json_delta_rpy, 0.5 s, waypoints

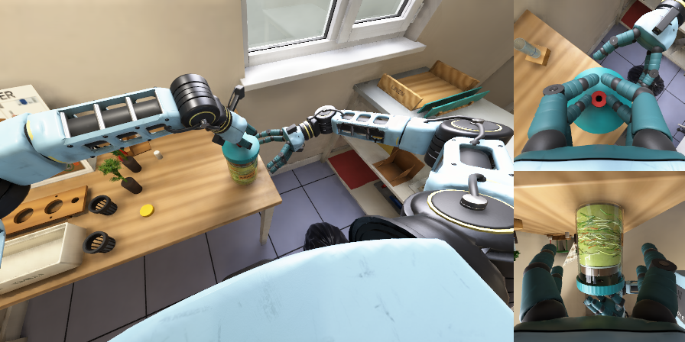R 456 -194 97, 5 92 -38, -100 6 1, 112, tips 19 -66 131, 19 66 131, -19 66 131, -19 -66 131. L 468 -124 189, 33 -44 -84, -80 -60 0, 1, tips 18 9 128, 19 -8 127, -19 -18 131, -19 17 131. Base. Camera 119 -28 559, 51 -20 -84, -37 -93 0

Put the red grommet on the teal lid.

{"right": {"position": {"x": -0.1, "y": 0.2, "z": 0.2}, "thumb": {"thumb_x": 0.0, "thumb_y": -0.2, "thumb_z": -0.1}, "index": {"index_x": 0.0, "index_y": -0.1, "index_z": 0.1}, "middle": {"middle_x": 0.0, "middle_y": 0.5, "middle_z": -0.2}, "ring": {"ring_x": 0.0, "ring_y": 0.2, "ring_z": 0.1}}, "left": {"position": {"x": -2.7, "y": 3.7, "z": -0.6}, "rotation": {"roll": -7.0, "pitch": -5.1, "yaw": 0.3}, "thumb": {"thumb_x": 0.0, "thumb_y": 0.1, "thumb_z": -0.5}, "index": {"index_x": 0.0, "index_y": 0.3, "index_z": -0.1}, "middle": {"middle_x": 0.0, "middle_y": 11.2, "middle_z": -4.2}, "ring": {"ring_x": 0.0, "ring_y": -10.9, "ring_z": -4.1}}, "base": {"forward": 0.0, "left": -0.1, "turn_left": 0.0}}
